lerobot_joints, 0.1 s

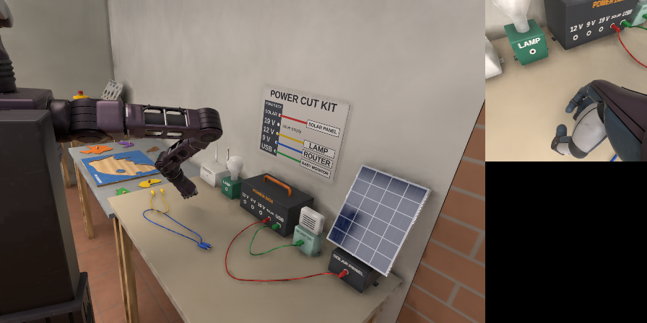R joints 54 90 -102 120 -152 65 15, 319 -449 73, 60 1 -80, -47 -80 -36, 12, tips 15 22 91, 14 56 92, 5 37 62, -8 33 55, -18 33 50. Torso joints 785. Base. Camera -705 -284 639, 86 -34 -37, -34 -94 8
{"j1.pos": 54.5, "j2.pos": 89.6, "j3.pos": -102.4, "j4.pos": 120.1, "j5.pos": -151.9, "j6.pos": 65.4, "j7.pos": 15.3, "grip.pos": 14, "thumb_x.pos": 14.5, "thumb_y.pos": 22.3, "thumb_z.pos": 90.6, "index_x.pos": 14.5, "index_y.pos": 56.3, "index_z.pos": 91.6, "middle_x.pos": 5.3, "middle_y.pos": 36.6, "middle_z.pos": 62.2, "ring_x.pos": -8.3, "ring_y.pos": 33.4, "ring_z.pos": 55.4, "little_x.pos": -17.9, "little_y.pos": 32.5, "little_z.pos": 49.8, "t1.pos": 784.7, "forward.pos": 0.0, "left.pos": 0.0, "turn_left.pos": 0.0}

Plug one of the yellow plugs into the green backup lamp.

{"j1.pos": 54.5, "j2.pos": 79.7, "j3.pos": -101.7, "j4.pos": 117.2, "j5.pos": -157.3, "j6.pos": 71.9, "j7.pos": 8.6, "grip.pos": 15, "thumb_x.pos": 14.6, "thumb_y.pos": 22.2, "thumb_z.pos": 90.6, "index_x.pos": 14.4, "index_y.pos": 56.3, "index_z.pos": 91.6, "middle_x.pos": 5.6, "middle_y.pos": 36.8, "middle_z.pos": 61.7, "ring_x.pos": -8.4, "ring_y.pos": 33.4, "ring_z.pos": 54.6, "little_x.pos": -17.7, "little_y.pos": 32.5, "little_z.pos": 49.9, "t1.pos": 784.7, "forward.pos": 0.0, "left.pos": 0.0, "turn_left.pos": 0.0}
